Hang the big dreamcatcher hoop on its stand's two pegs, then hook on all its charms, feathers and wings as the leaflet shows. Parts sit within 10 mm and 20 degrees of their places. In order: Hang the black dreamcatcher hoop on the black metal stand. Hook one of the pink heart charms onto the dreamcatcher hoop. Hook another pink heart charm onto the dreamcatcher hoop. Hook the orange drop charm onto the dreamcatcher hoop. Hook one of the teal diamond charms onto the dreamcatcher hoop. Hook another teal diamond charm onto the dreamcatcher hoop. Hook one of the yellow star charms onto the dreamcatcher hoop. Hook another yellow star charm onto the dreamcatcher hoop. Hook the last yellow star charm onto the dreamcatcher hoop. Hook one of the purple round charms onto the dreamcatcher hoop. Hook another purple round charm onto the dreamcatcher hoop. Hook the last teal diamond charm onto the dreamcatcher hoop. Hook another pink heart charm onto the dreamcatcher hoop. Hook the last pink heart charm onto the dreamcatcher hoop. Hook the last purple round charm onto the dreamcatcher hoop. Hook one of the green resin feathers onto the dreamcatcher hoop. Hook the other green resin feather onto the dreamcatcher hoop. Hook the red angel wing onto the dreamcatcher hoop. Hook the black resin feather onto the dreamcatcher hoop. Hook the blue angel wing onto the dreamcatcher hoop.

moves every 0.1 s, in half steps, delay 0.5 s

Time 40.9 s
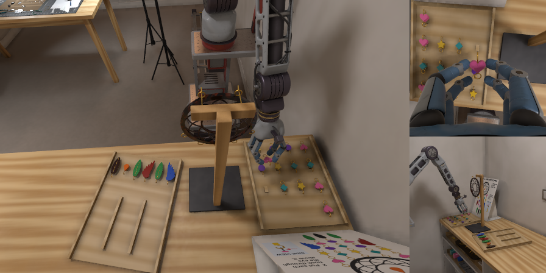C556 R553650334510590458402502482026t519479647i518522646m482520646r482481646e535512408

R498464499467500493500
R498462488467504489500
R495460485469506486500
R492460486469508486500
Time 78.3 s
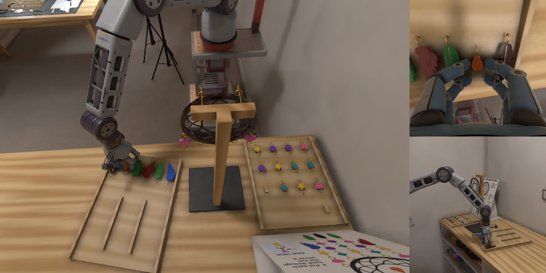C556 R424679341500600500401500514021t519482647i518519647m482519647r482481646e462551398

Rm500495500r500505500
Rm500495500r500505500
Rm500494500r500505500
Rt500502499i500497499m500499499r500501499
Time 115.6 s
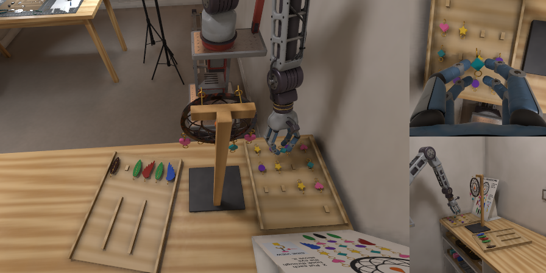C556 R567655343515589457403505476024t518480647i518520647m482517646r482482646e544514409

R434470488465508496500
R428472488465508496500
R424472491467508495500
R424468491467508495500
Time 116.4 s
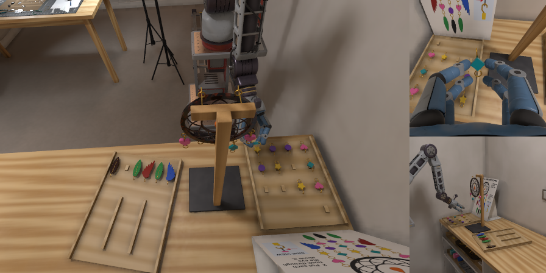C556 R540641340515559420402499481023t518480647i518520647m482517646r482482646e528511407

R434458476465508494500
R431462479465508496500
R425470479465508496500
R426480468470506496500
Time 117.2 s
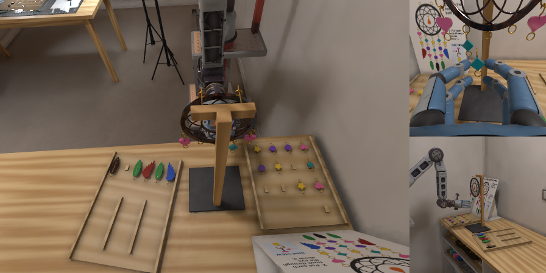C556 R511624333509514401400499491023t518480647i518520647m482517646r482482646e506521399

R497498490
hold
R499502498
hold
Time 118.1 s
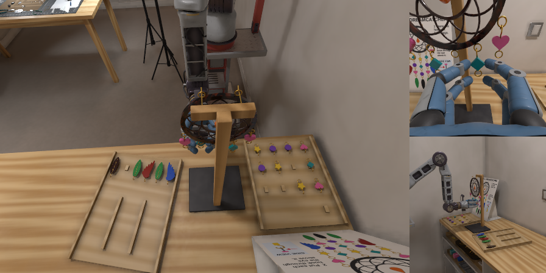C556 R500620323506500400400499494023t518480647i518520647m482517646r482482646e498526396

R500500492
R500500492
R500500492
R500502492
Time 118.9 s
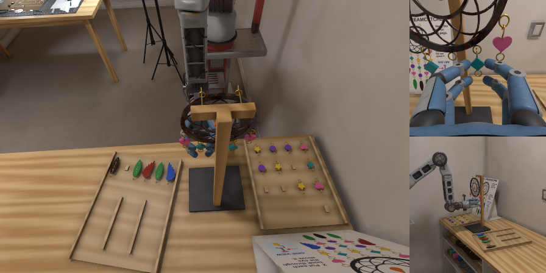C556 R500620320506500400400499494023t518480647i518520647m482517646r482482646e499526396

R499504502
R501504502
R500504500
hold
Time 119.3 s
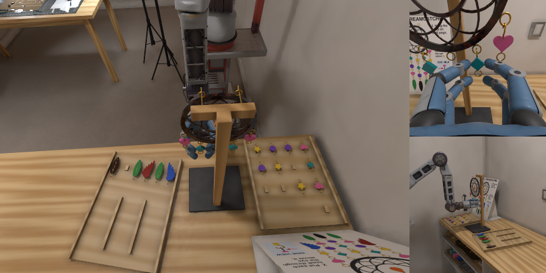C556 R500621319506500400400499494023t518480647i518520647m482517646r482482646e499527396

hold
hold
Ri500498499
Rt500501500i500499500
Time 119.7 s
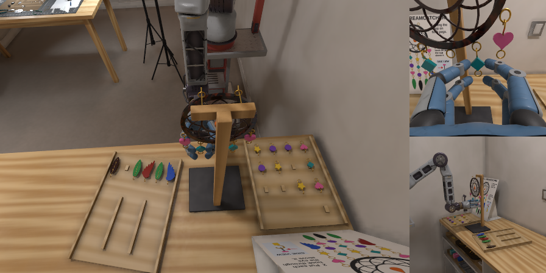C556 R500621319506500400400499494023t518480647i518520647m482517646r482482646e499528395

Rt500499500i500501500
Rm500501500r500499500
Rt500499500i500501500m500502500r500498500
Rt500498500i500502500
Rt500497500i500504500m500504500r500496500
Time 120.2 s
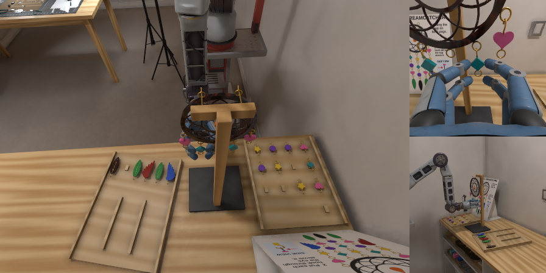C556 R500621319506500400400499494023t518480647i518520647m482517646r482482646e499528395

Rt500496500m500505500r500495500
Rm500505500
Rr500497500
R501500502i500500499
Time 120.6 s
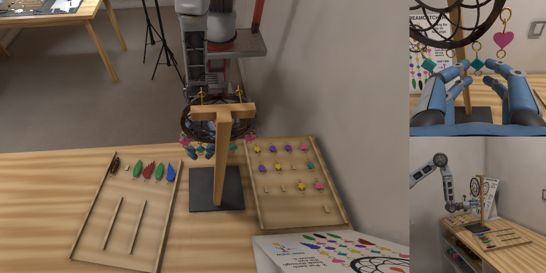C556 R500621319506500400400499494026t518479647i518521647m482518646r482481647e499528395

R501500504
R500500506
R500500513
R499500517
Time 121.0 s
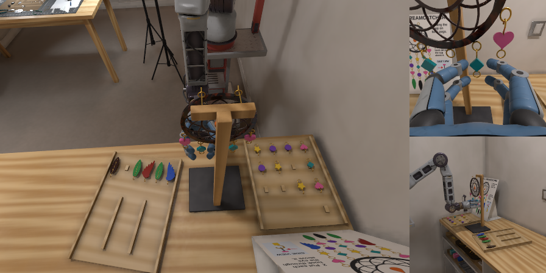C556 R500621319506500400400499494033t518475647i518525647m482523646r482477647e499528395

R499500523
R497498526
R498498530499500498500
R498500528
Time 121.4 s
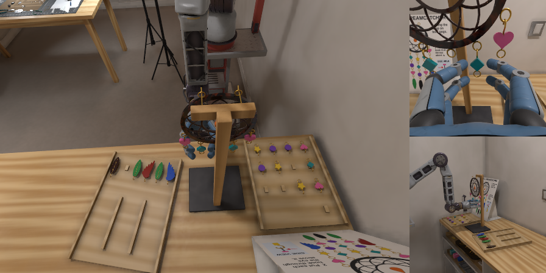C556 R500621320506500400400499494033t518475647i518524646m482524646r482476647e498528395

R499500519
R500500506
hold
hold
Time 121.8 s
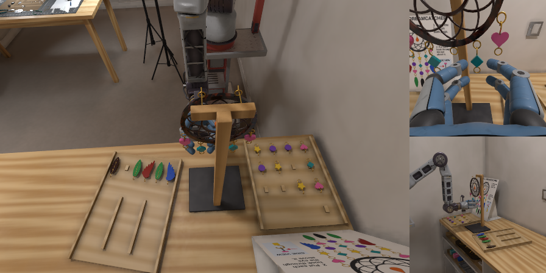C556 R499621325506500400400499494033t518475647i518524646m482524646r482476647e497527396

R509506503504500501500t500501499
R519512509513498502500t500502499i500499500m500499500r500501500
R536520516521498502500
R547528519528498502500r500502500
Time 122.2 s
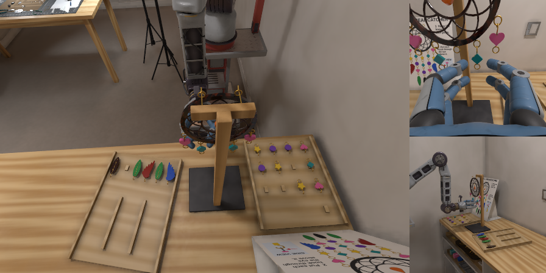C556 R499621328506500400400500494033t518475647i518524646m482524646r482476647e497527396

R556536514533496505500t500502499i500497499m500497499r500504499
R555538511535496504500t500504499i500494498m500494498r500507498
R558536506537498504500t500500501i500499500m500499500r500501500
R560536505537498506500t500503500i500496500m500496500r500504499
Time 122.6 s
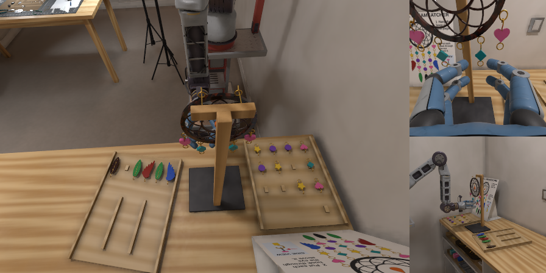C556 R503624330507508401400500493031t518476646i518524646m482524646r482476647e500524397

R560532505537498506500t500498501i500503502m500503502r500496501
R561532507537500504500i500502501r500497501
R562532513536498502500m500503501
R564534519538496501500
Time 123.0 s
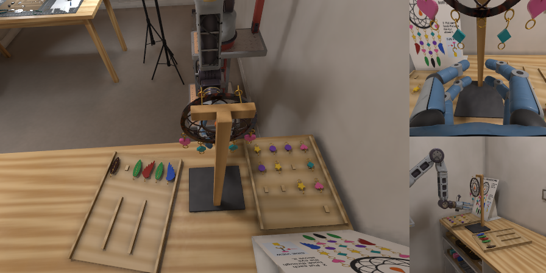C556 R515632333508531405400499491025t518479646i518520645m482520645r482481645e510518401

R561536524538496501500
R560536526536494502500
R555540530537492504500
R550538527537492504500
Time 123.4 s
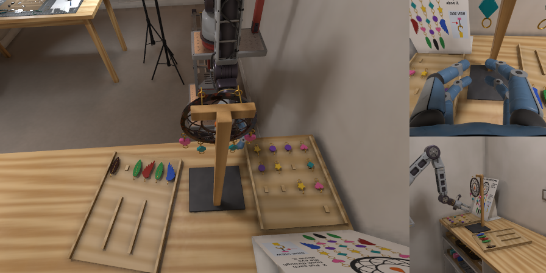C556 R528640335508554416401498489028t518478647i518522647m482522647r482478646e521513405

R549536523536494502500
R547534517536496502500
R548532515536500502500
R549530510536502502500
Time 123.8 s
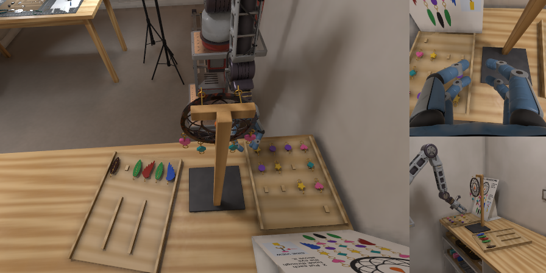C556 R540648341510574434401500485029t518477647i518522647m482522647r482478647e529511408

R550522508536502502500
R550518506535504504500
R551512504533506505500
R550512500533508507500
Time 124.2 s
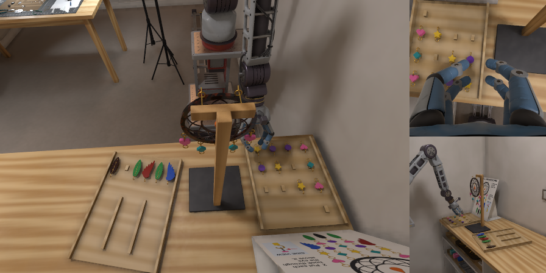C556 R550656345510589455401502483029t518477647i518522647m482522647r482478647e535512408

R550512493533508507500
R550518487529508508500
R545536474521506506500
R533554465514504504500
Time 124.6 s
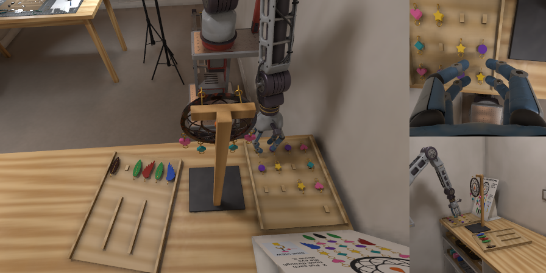C556 R560660347506597477401503487029t518477647i518522647m482522647r482478647e542516405

R518556470
R507542481
R500522492
hold
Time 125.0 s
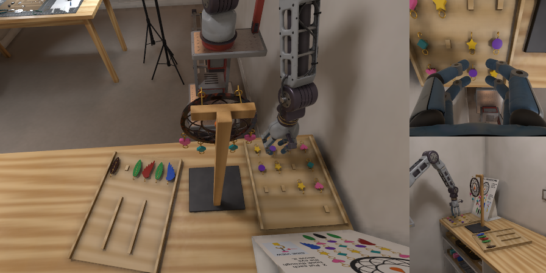C556 R570664345500600497400500493029t518477647i518522647m482522647r482478647e549526400

hold
hold
R500504500
R500508500
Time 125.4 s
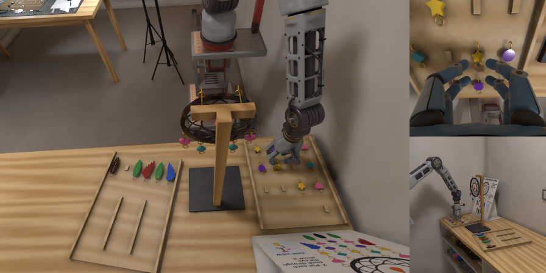C556 R572673341500600500400500493029t518477647i518522647m482522647r482478647e551536394

R501514502
R501518502
R501520502
R501518502
R501512502
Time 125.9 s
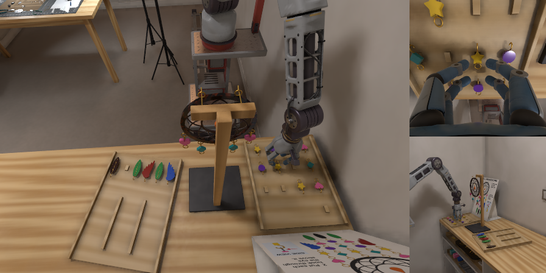C556 R572674341500600500400500493029t518477647i518522647m482522647r482478647e551536394

R500508500
R500506500
R500506500
hold
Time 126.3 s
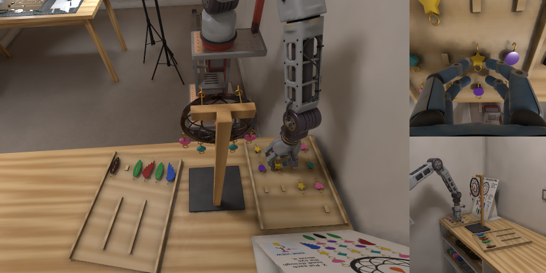C556 R572678341500600500400500493029t518477647i518522647m482522647r482478647e552539393

hold
hold
Rt500504500i500496500m500496500r500504500
Rt500505500i500495500m500495500r500505500
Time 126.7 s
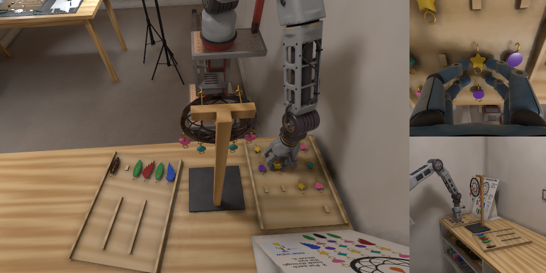C556 R572679341500600500400500493029t518477647i518522647m482522647r482478647e552540392

Rt500505500i500495500m500495500r500505500
Rt500505500i500495500m500494500r500505500
Rt500503499i500496499m500496499r500504499
Rt500505499i500493498m500493498r500507498
Rt501500500i500499500m500499500r500501500
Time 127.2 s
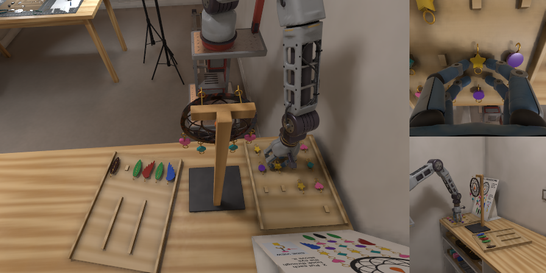C556 R572680341500600500400500493023t518480647i518520647m482520647r482480647e552540392

Rt500503499i500495499m500495499r500504499
Rt500504498i500494498m500496498r500504498
Rt500505498m500495498r500505498
hold
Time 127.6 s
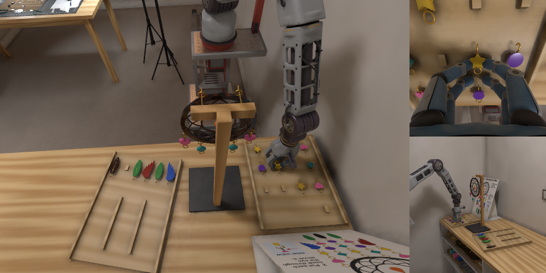C556 R572680341500600500400500493014t518485646i518515646m482514646r482486646e552540392

Rt500504499
hold
hold
hold
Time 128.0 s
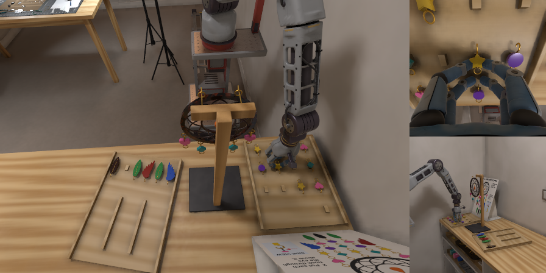C556 R572680341500600500400500493013t518486646i518514646m482509644r482490644e552540392

hold
R500496500
R500492500
R500482500
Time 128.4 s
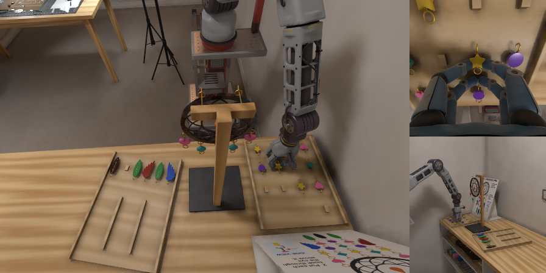C556 R572680341500600500400500493013t518486646i518514646m482508644r482492644e552540392

R499472498
R496448499495500497500
R490434501491498497500
R481438506481494493500
R471458507474490491500
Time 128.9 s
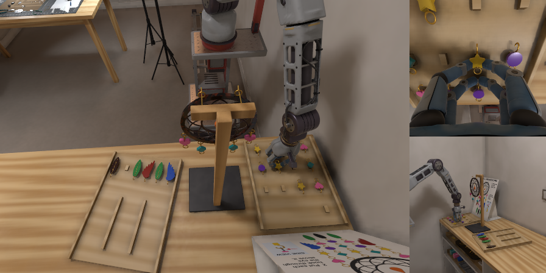C556 R572678341500600500400500493013t518486646i518514646m482508644r482492644e552538393

R463472509471490492500
R461478509469490495500
R464480511469492495500
R464478511469492495500
